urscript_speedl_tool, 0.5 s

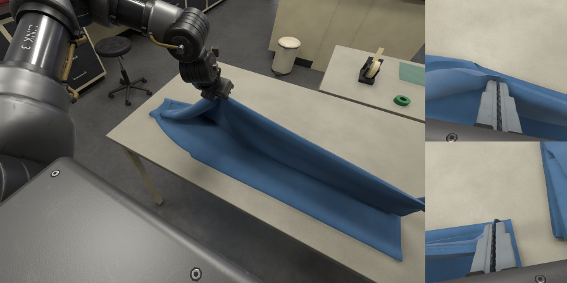R 547 475 180, 35 71 61, 86 0 -50, 3. L 29 427 534, 30 81 51, 86 0 -50, 2. Base. Head 30 52. Camera 625, 0 79 62, 100 0 0

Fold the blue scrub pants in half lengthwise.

speedl(in_tool([0.065, 0.000, 0.017, -0.01, 0.17, -0.01]), a=5) # right
rq_move(247) # right
speedl(in_tool([0.101, 0.000, 0.002, 0.01, 0.09, 0.01]), a=5) # left
rq_move(255) # left
set_base([0.000, 0.000, 0.000])
set_head([0.00, 0.00])
